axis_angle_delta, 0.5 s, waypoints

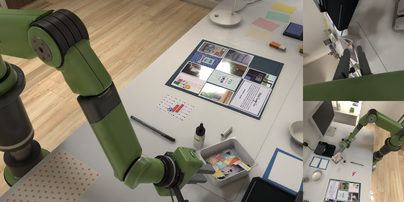R 538 168 56, 42 69 -59, -31 -50 -81, 21. Camera 649 -240 683, -41 60 -69, 83 56 0

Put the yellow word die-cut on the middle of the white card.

position: 0.9 1.5 -1.2; rotation: 0.41 -0.13 -0.90 0.4
